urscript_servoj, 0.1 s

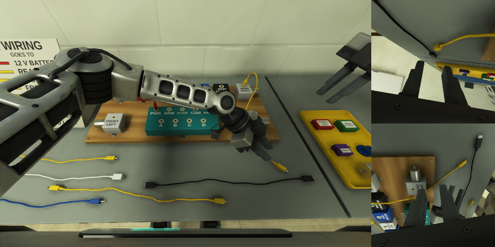R joints 95 78 -82 101 -71 99 -78, 384 -363 211, -6 26 -96, -97 -24 0, 22. L joints 82 -4 -109 82 134 -30 118, 293 -239 73, -36 -72 -59, 90 -44 -1, 30. Torso joints 445. Base. Head 0 53. Camera 114 0 449, 60 0 -80, 0 -100 0
servoj([1.6646, 1.3640, -1.4372, 1.7583, -1.2360, 1.7341, -1.3614]) # right
rq_move(204) # right
servoj([1.4343, -0.0697, -1.9014, 1.4392, 2.3421, -0.5192, 2.0527]) # left
rq_move(185) # left
set_torso([0.445])
set_base([0.000, 0.000, 0.0000])
set_head([0.0003, 0.9295])

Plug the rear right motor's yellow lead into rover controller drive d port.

servoj([1.6170, 1.4760, -1.4388, 1.7084, -1.1366, 1.7223, -1.4685]) # right
servoj([1.3771, -0.1320, -1.9124, 1.3611, 2.3212, -0.4809, 2.0469]) # left
set_base([0.000, 0.000, 0.0001])
set_head([0.0003, 0.9281])
